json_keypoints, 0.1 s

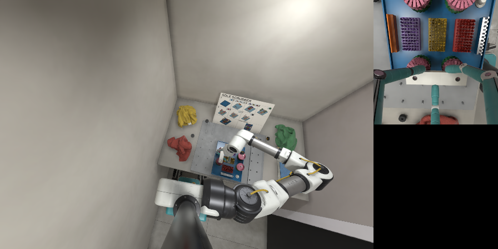R 313 -221 921, 1 5 -100, -82 57 2, 41, tips 0 -29 200, 24 14 200, -21 11 201. Base. Camera 32 -1 2030, 40 7 -92, 16 -99 -1
{"arm": {"points": [311.1, -227.0, 1040.6, 337.8, -238.3, 920.2, 287.6, -203.8, 921.3], "thumb": [0.0, -29.0, 199.8], "index": [23.8, 13.7, 200.2], "middle": [-21.4, 11.1, 201.0]}, "base": [0.0, 0.0, 0.000]}

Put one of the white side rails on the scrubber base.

{"arm": {"points": [310.9, -227.4, 1036.9, 331.5, -234.4, 916.7, 293.7, -208.5, 917.5], "thumb": [0.0, -26.9, 200.2], "index": [22.3, 13.9, 200.0], "middle": [-17.8, 8.1, 200.0]}, "base": [0.0, -0.1, 0.000]}
